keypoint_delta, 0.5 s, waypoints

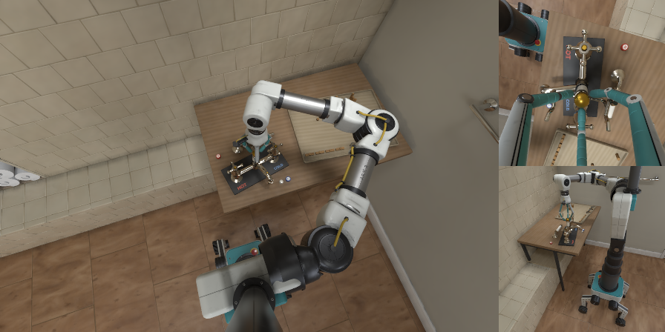R 24 870 391, 1 100 0, -4 0 100, 36, tips 0 -24 199, 21 12 199, -21 12 200. Base. Camera 1814, 0 93 36, 100 0 0

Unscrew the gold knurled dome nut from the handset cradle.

R501501500447499540549500459t500500500i500500500m500500500 B500501500
